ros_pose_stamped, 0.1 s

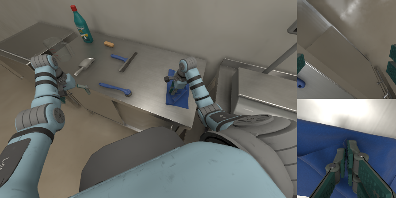R 413 -325 22, 8 8 -99, 94 -32 5, 2. L 552 212 77, 0 0 -100, 0 100 0, 120. Camera 85 -26 601, 50 -20 -85, -37 -93 0
right_pose: {position: {x: 0.4127, y: -0.3249, z: 0.0217}, orientation: {x: -0.812, y: -0.581, z: -0.057, w: 0.008}}
right_gripper: {position: 0.0024}
left_pose: {position: {x: 0.5523, y: 0.2118, z: 0.0765}, orientation: {x: 0.000, y: -1.000, z: 0.000, w: 0.000}}
left_gripper: {position: 0.1200}

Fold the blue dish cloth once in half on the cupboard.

right_pose: {position: {x: 0.4128, y: -0.3248, z: 0.0215}, orientation: {x: -0.812, y: -0.581, z: -0.058, w: 0.008}}
right_gripper: {position: 0.0050}
